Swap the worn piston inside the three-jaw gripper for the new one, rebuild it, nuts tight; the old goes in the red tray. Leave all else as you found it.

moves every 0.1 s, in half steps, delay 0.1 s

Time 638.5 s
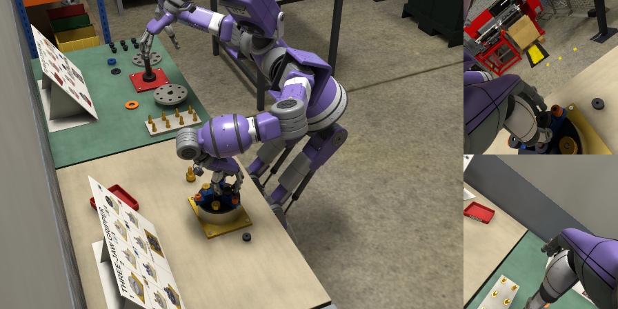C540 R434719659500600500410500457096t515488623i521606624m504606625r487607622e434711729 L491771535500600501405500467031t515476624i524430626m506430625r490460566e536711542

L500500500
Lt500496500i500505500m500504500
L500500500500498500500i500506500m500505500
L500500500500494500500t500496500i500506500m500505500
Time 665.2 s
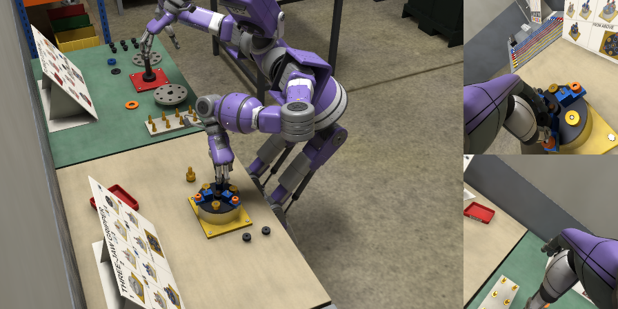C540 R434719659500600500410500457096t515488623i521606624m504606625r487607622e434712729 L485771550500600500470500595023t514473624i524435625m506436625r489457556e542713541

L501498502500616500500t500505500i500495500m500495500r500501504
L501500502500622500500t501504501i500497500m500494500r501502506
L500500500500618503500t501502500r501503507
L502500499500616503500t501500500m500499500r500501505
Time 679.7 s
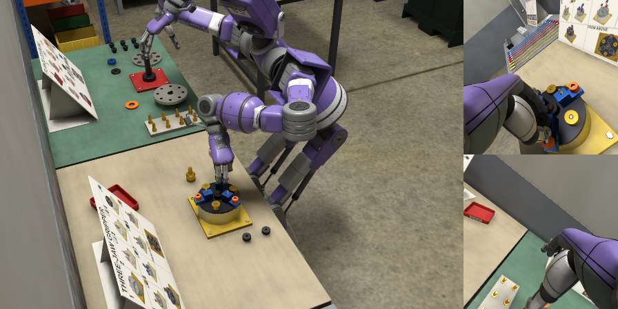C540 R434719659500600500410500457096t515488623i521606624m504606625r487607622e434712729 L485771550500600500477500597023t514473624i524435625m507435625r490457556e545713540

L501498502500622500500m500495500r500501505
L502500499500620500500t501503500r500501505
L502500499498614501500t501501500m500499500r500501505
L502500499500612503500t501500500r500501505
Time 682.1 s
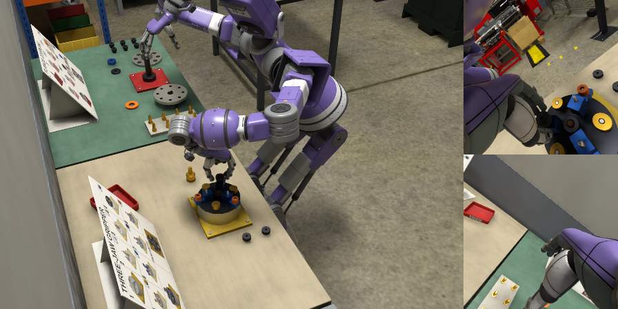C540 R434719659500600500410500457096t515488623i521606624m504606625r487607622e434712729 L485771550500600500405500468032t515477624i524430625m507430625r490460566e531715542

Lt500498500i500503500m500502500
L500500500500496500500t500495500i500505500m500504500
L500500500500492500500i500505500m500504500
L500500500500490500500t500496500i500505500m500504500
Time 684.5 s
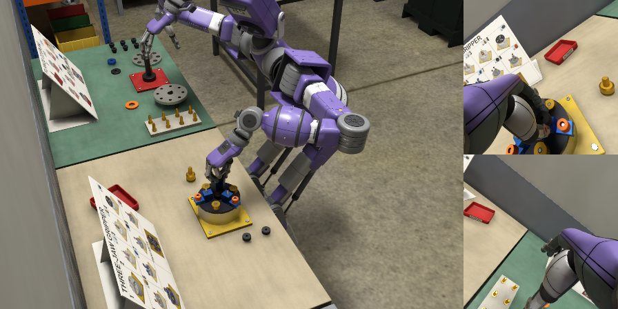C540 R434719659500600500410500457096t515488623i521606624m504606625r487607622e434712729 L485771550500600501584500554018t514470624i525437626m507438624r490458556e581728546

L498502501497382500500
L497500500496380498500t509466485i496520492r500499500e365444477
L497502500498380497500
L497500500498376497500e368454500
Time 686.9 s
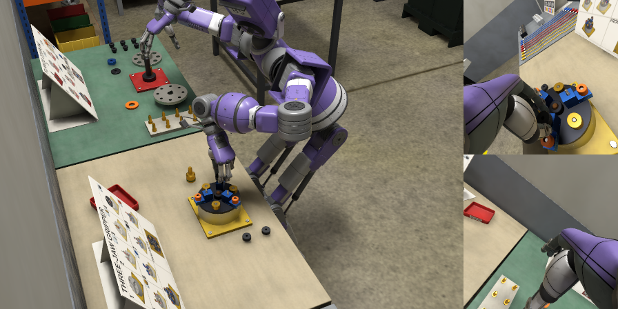C540 R434719659500600500410500457096t515488623i521606624m504606625r487607622e434712728 L486771551500600500452499588017t517470624i525437626m506439624r490457556e540712541

L498500497500504500500t503479493i497512496m500507497
L496500495499510498500t500498500i500501500m500501500
L495498497499520498500t500501500i500499500m500499500
L496498498500534500500t500501500i501498500m500498500
L496498498501568502500i500498500m500498500
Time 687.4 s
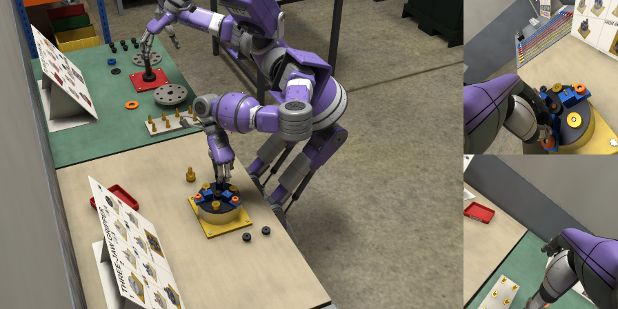C540 R434719659500600500410500457096t515488623i521606624m504606625r487607622e434712729 L485771550501600500458500591021t516473625i525436626m506438625r490457556e540713541

L499498498501600502500t501501500i500497500m500498500
L503498500501616502500t500504500i500495500m500494500r500501503
L503498500500620500500i499496500m500493500r500501505
L500500500498620501500t499502500m500495500r500501505
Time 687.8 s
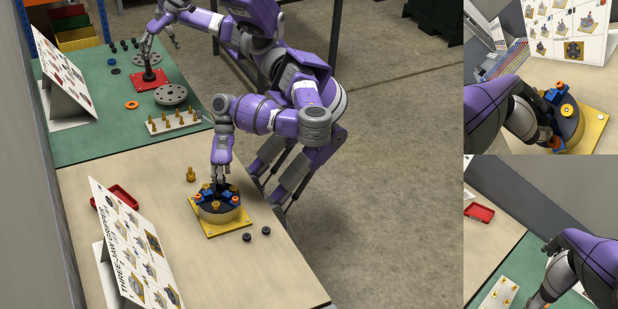C540 R434719659500600500410500457096t515488623i521606624m504606625r487607622e434712729 L485770550500600501519499598027t516475625i525432626m506434625r490457557e557718540

L500500500500616503500m500499501r500501506
L502500499501610502500m500501500r500501505
L502500499501608502500r500501504
L500500500501606502500
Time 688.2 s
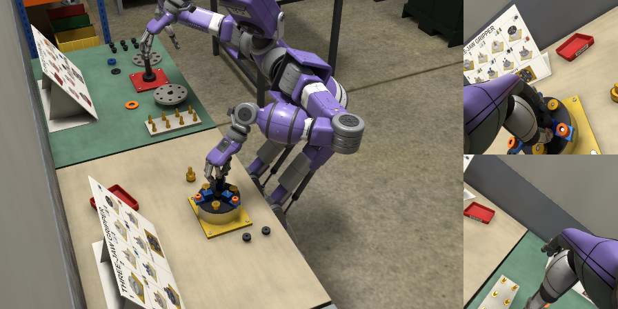C540 R434719659500600500410500457096t515488623i521606624m504606625r487607622e434712729 L485770550501600500585499553032t516477625i524430626m506430626r490459564e579728545

L500500500502604503500
L500500500503604500500
L497498500503606500500
L497500500503610500500
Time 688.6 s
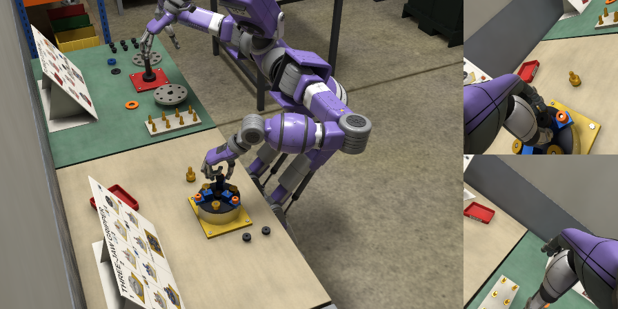C540 R434719659500600500410500457096t515488623i521606624m504606625r487607622e434712729 L485770550501600499598499481032t516477625i524430626m506430625r490460566e582729547

Re502500499 L498500501503618500500e419466472
L500500500502620499500
L498498501500620500500e393462480
L500502503500620500500
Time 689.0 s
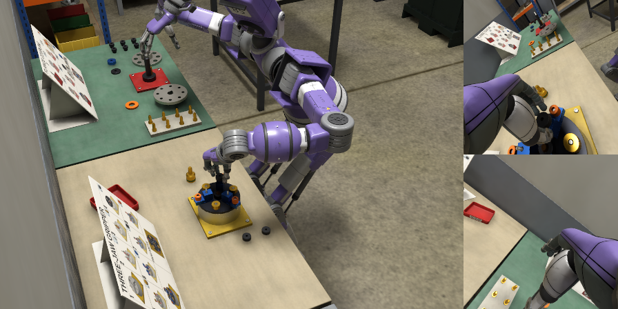C540 R434719659500600500410500457096t515488623i521606624m504606625r487607622e434712728 L485770550500600500554500416032t516477625i524430626m506430625r490460566e567723541

L498500501499624498500e387472495
Re502496503 L498500501500622497500e393472503
L500498500499622498500e403468510
L501500502499622498500
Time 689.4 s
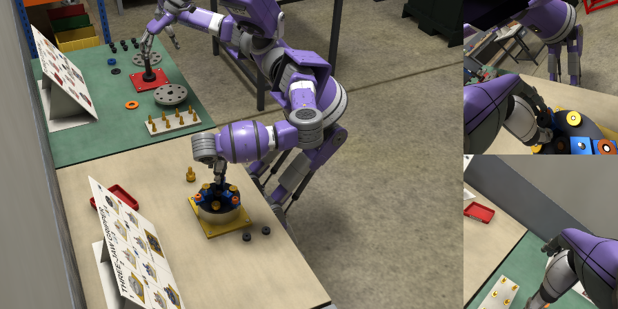C540 R434719659500600500410500457096t515488623i521606624m504606625r487607622e434712729 L485770550499600500472500404032t516477625i524430626m506430625r490460566e545717540

L500504500498620497500
L500506500498610497500e450490511
L500504500499570498500
L500500500497528500500
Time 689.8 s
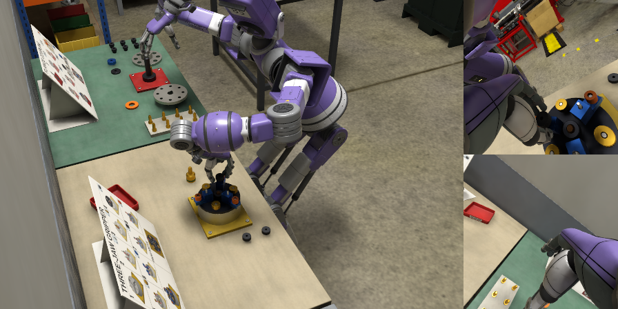C540 R434719659500600500410500457096t515488623i521606624m504606625r487607622e434712729 L485771550500600501410500457032t516477625i524430626m506430625r490460566e532714542

hold
hold
L499500498500496500500t499496500i500505500m500503501
L499500498500494500500t499494500i500507500m500505501
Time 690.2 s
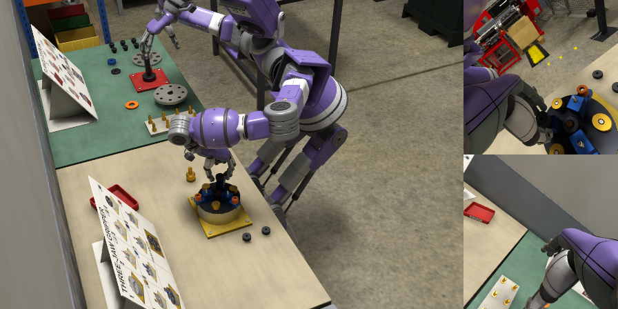C540 R434719659500600500410500457096t515488623i521606624m504606625r487607622e434712729 L485771550500600500405500468032t516477625i524430626m506430625r490460566e531713542

L500500500500492500500i500507500m500505500
L500500500500492500500t500495499i500502499m500506499
L500500500500488500500t500500499m500506499
L500500500500476500500t501493498i499506498m500504498
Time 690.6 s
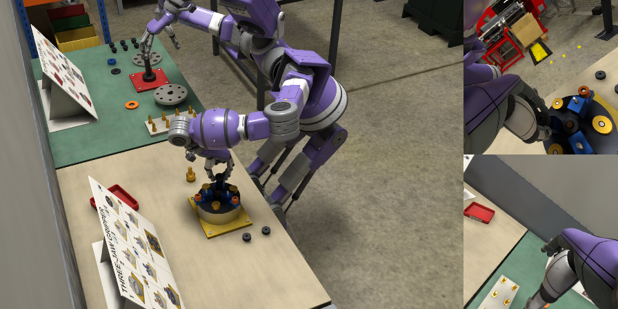C540 R434719659500600500410500457096t515488623i521606624m504606625r487607622e434712729 L485771550500600500407500463022t515472625i524435626m506435626r490460566e531713542

L500500500500440500500t502480494i498512497m500509496r500500498
L500500500500404500500t503472491i498515496m499512494r500500497e541510491
L502500499500386500500
L502500499500382500500t504471489i498515495m499513494r500500497e577508491
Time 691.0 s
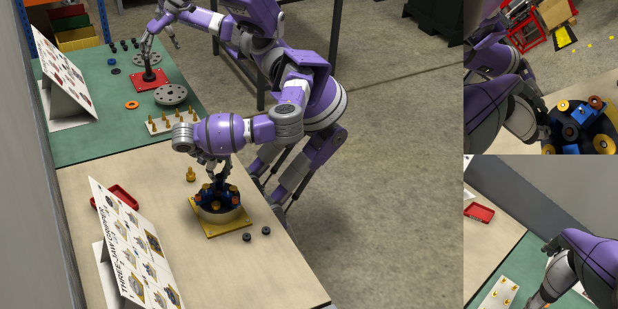C540 R434719659500600500410500457096t515488623i521606624m504606625r487607622e434712729 L485771550500600500428500430019t514471624i524437625m506437625r490459564e535715541

L500500500501380502500t506468487i497517494m500515493r500500497
L500498500501382502500t507466485i496519493m500517492
L502498499501382502500r500500497
L502500499500380500500t506469487i496518493m499515493
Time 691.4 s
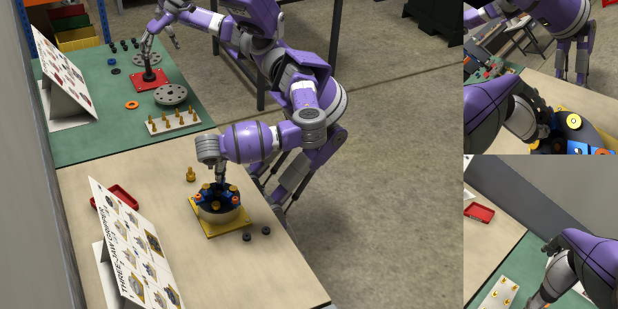C540 R434719659500600500410500457096t515488623i521606624m504606625r487607622e434712729 L485771550500600500505500400018t513470624i525437626m506437625r490459561e553718540

L500500500500380500500t506466484i496520492m499516492r500499497
L498500501498382501500
L500500500500386503500r500499498
L500500500500392503500t506467485r500499499
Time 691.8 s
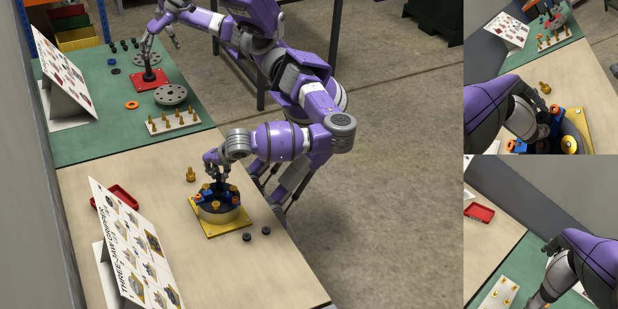C540 R434719659500600500410500457096t515488623i521606624m504606625r487607622e434712729 L485771550501600500578499437017t514469624i525437626m505437625r490459557e574726543

L500500500501394502500
L498500501501398502500
L498500501500398500500
L498500501500398500500
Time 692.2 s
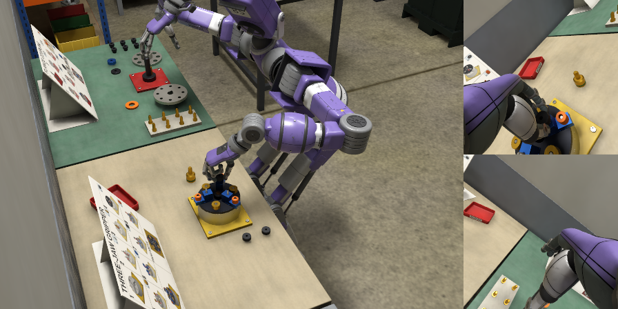C540 R434719659500600500410500457096t515488623i521606624m504606625r487607622e434712729 L485771550500600500600500508017t514469624i525437626m505438624r490458556e583729547

L498498501500394500500
L499498498500390500500
Re502500499 L499498498500384500500e390454467
L497498500499378498500
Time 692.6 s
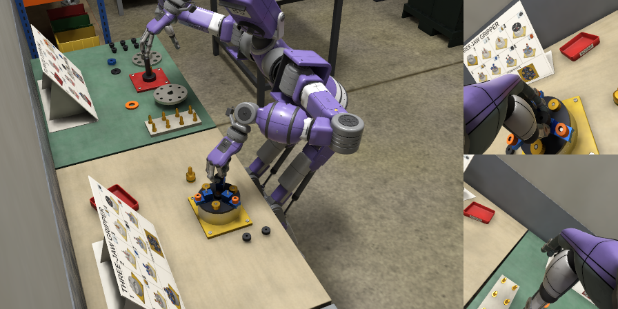C540 R434719659500600500410500457096t515488623i521606624m504606625r487607622e434712729 L485771550500600501569500573017t514469624i525437626m505438624r490458556e574726543

L499496498498386497500e369440486
L500498500498426497500
L502496499498470497500
L502498499
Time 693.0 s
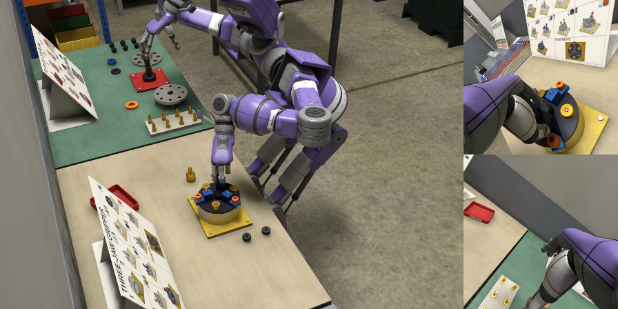C540 R433719659500600500410500457096t515488623i521606624m504606625r487607622e434712729 L485770550499600500503500600017t514469624i525437626m505438624r490458556e552716540

Lt506469487m501513494r500499499
L500498500t505476491i497516494m501510496
L500490500
L502480496
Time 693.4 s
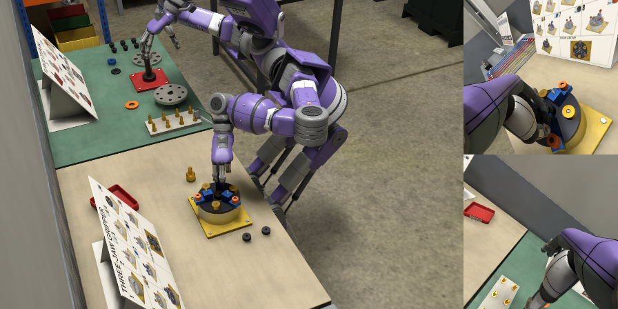C540 R434719659500600500410500457096t515488623i521606624m504606625r487607622e434712729 L485770550500600500500500600018t514470624i525437626m505438624r490457556e551716540

L506472478500506500500
L513472455500512500500
L522480421500522500500
L531492397500530500500
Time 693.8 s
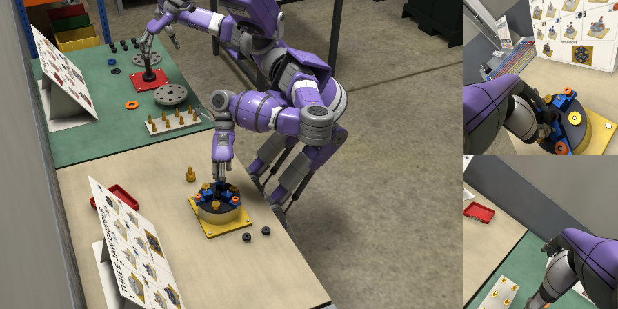C540 R434719659500600500410500457096t515488623i521606624m504606625r487607622e434712729 L486765546500600500504500600018t515470624i525437626m505438625r490457555e556716540

L539498381500538500500t504472489i496519493m500511495
L541502377500540500500t505469487i496520492m500513495
L537514379498542501500t505466485i495522491m500514494
L534530384498544501500
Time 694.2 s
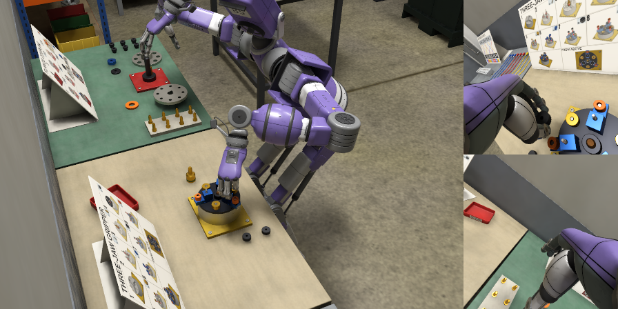C540 R434719659500600500410500457096t515488623i521606624m504606625r487607622e434712729 L493764523500600501528499596018t515470624i525437626m506438625r490457555e575725544

L531556397498544501500
L526580416498540501500
L518602442498538501500
L513610465498532501500
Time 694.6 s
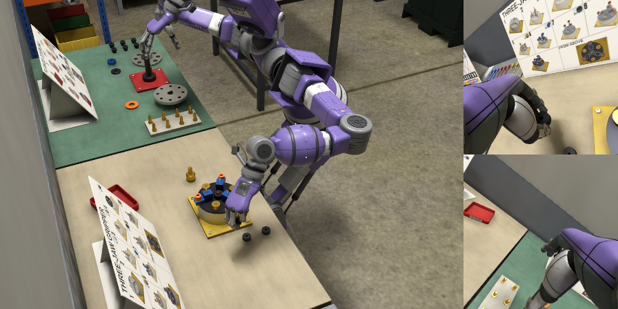C540 R434719659500600500410500457096t515488623i521606624m504606625r487607622e434712729 L499774502501600501556499583018t515470624i522436626m505438625r490457555e584730548

L506602482500524503500
L501580492500514503500
L500552497
L500530500t504469487i498521492m500512495
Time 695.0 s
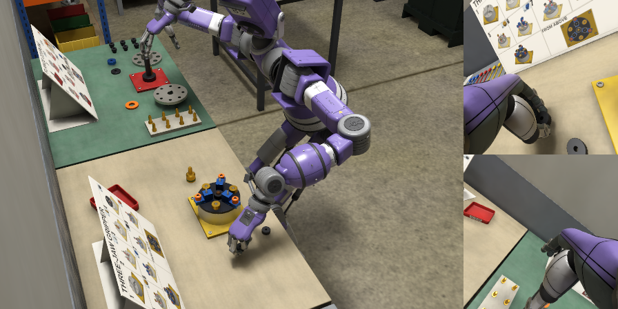C540 R434719659500600500410500457096t515488623i521606624m504606625r487607622e434712729 L501794497500600500570500572018t515470624i522436626m505438625r490457555e584730547

L498512501t503472489i499519493m500510496
Lt503476491i499517494m501508497
Lt503472489i498519493m500510496
Lt504469487i496520492m500512495
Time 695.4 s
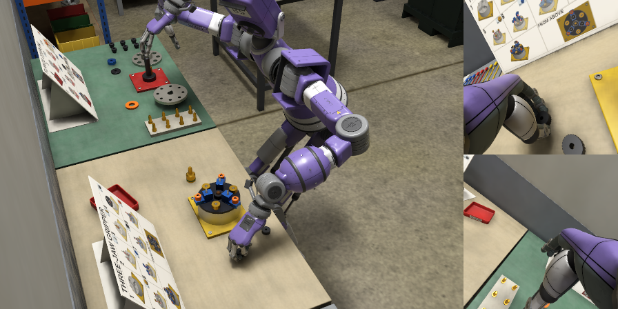C540 R434719659500600500410500457096t515488623i521606624m504606625r487607622e434712729 L501798497499600500570501572018t515470624i524437626m506438625r490457555e583730547

Lt503475490i497516494m500510496
Lt501491498i499505499m500503499
L500502500t500501500i500499500m500499500
Lt500501500i500498500
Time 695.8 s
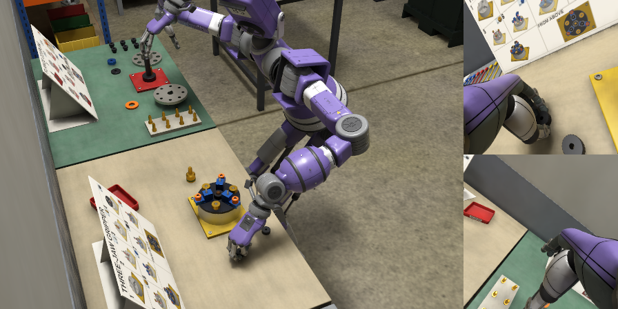C540 R434719659500600500410500457096t515488623i521606624m504606625r487607622e434712729 L501798497499600500570501572018t514470624i525437626m506438625r490457555e583730547

Lt500502500i500498500m500498500
Lt500502500i500498500m500497500
Lt501505500i500495500m500494500r500501502
Lt501506500i499493500m500492500r500501505
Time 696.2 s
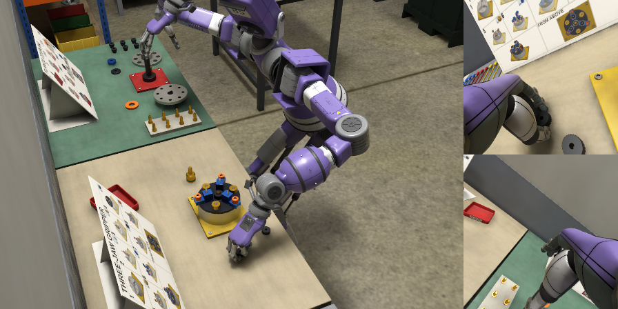C540 R434719659500600500410500457096t515488623i521606624m504606625r487607622e434712729 L501798497500600500570500572024t514473624i525434626m506435625r490457555e583730547

Lm500494500r500501505
Lt500502500i499498499r500501505
Lr500501505
L500498500r500501505
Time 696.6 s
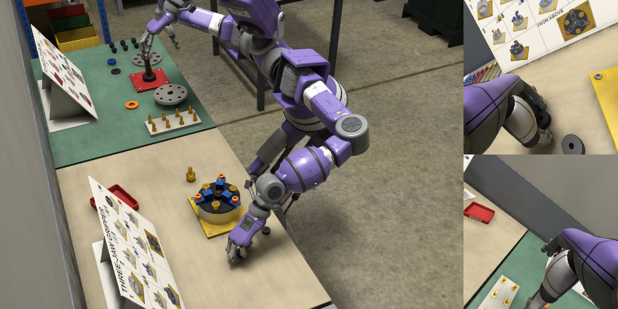C540 R434719659500600500410500457096t515488623i521606624m504606625r487607622e434712729 L501798497500600500570500572036t515479624i524427626m506428625r490458561e583730547

L500494500
L500484500r500501502
L500470500500498500500
L498448501500488500500
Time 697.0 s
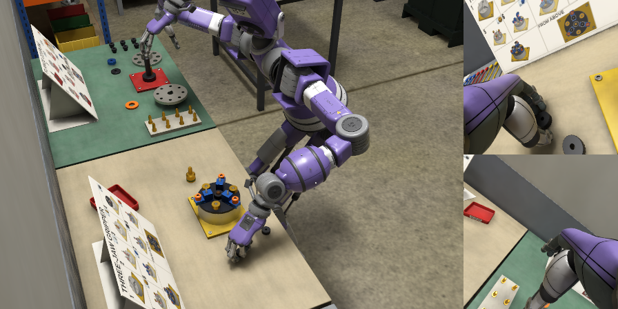C540 R434719659500600500410500457096t515488623i521606624m504606625r487607622e434712729 L501797497499600500570500572036t515479624i523428625m506428625r490459566e583730547

L495428507500476500500e502502503
L488406520500460500500e496498498
L479392534500444500500e476490489
L463400557500432497500
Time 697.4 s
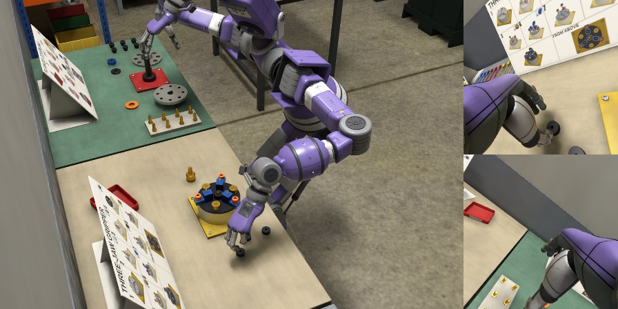C540 R434719659500600500410500457096t515488623i521606624m504606625r487607622e434712729 L500783499499600500557500582036t515479624i523428625m506428625r490460566e584730548

L448422576500428497500
L433450596500424497500
L428478602500426497500e367442473
L427494608499430498500
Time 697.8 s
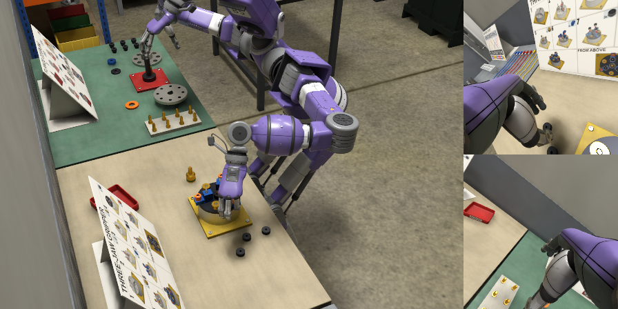C540 R434719659500600500410500457096t515488623i521606624m504606625r487607622e434712728 L490766513499600500511500599036t515479624i523428625m506427625r490460566e569724542

L432502604499436498500
L448526586502452499500
L463542562502468499500e415490508
L482546532502484499500e455486507
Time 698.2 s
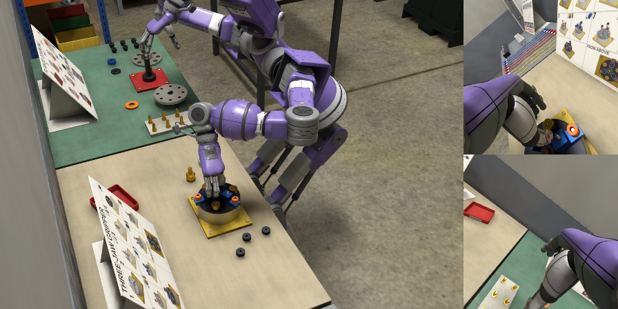C540 R434719659500600500410500457096t515488623i521606624m504606625r487607622e434712729 L477767533499600499468501595036t515479624i523428625m506427625r490460566e542716540

L493538511
L498528501
L500526500
L500514500
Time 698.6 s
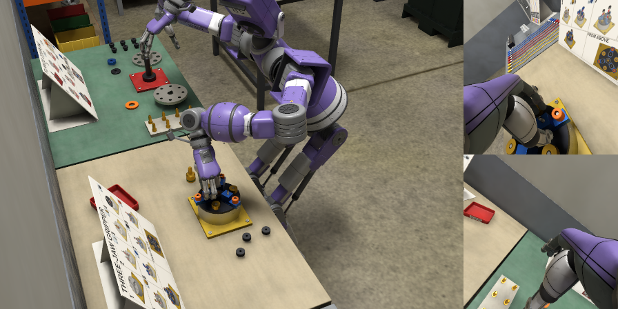C540 R434719659500600500410500457096t515488623i521606624m504606625r487607622e434712729 L475775537500600500461500592036t515479624i523428625m506427625r490460566e536715541

hold
L500500500
hold
Lt500497500i500501500m501502500
Lt500495500i500503500m501504500
Lm500504500
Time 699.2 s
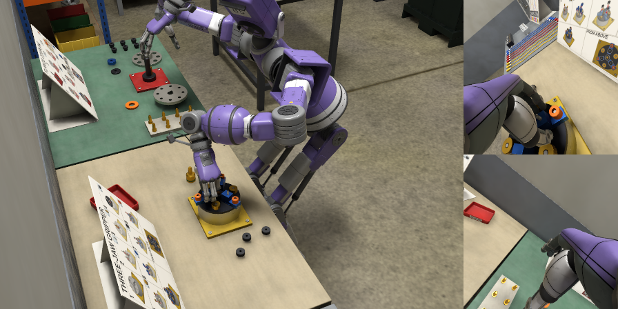C540 R434719659500600500410500457096t515488623i521606624m504606625r487607622e434712729 L475776537500600500461500592035t515478624i523428625m506428625r490460566e536716541

Lt500496500i500503500m500505500
Lt500496500i500503500m500505500
Li500503500m500505500
Lt500496500i500503500m500505500
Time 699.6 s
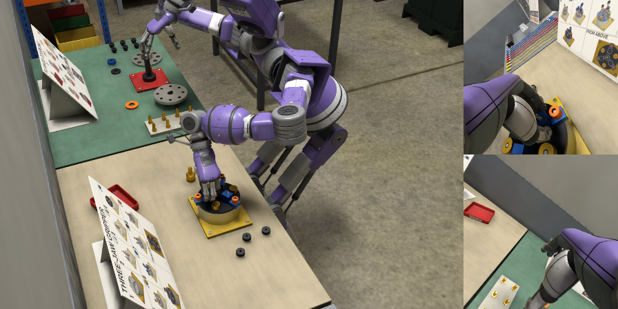C540 R434719659500600500410500457096t515488623i521606624m504606625r487607622e434712729 L475776537500600500461500592025t515473624i523432625m506434625r490460566e536716541

Lt500496500i500503500m500499500
Lt500501500i500503501m500499500
Li500503501
Lt500491497i500503499m500506498r500500499
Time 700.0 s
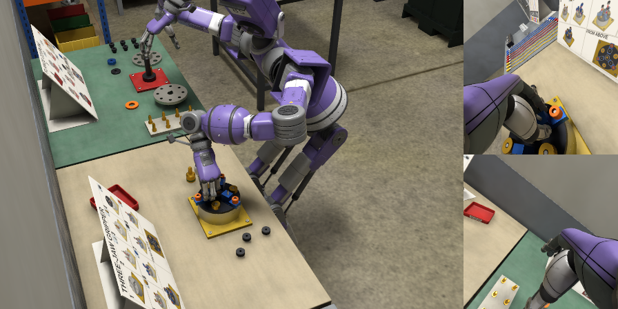C540 R434719659500600500410500457096t515488623i521606624m504606625r487607622e434712729 L475776537500600500461500592022t515471625i524435626m507434626r490460566e536716541

Lt502481494i499507497m499511496r500500497
Lt503473491i498511496m499513495
L500498500t502475491i498511496r500500497
L499484498t502477492r500500497
